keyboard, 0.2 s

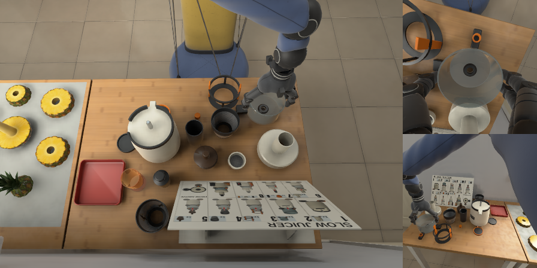R 215 791 413, 0 100 0, 99 0 16, 123, tips 0 -74 177, 15 72 178, -15 72 178. Base. Camera 855, -1 94 35, 100 2 0

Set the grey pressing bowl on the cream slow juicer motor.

> x20 thumb 0 3 0 middle 0 -7 0
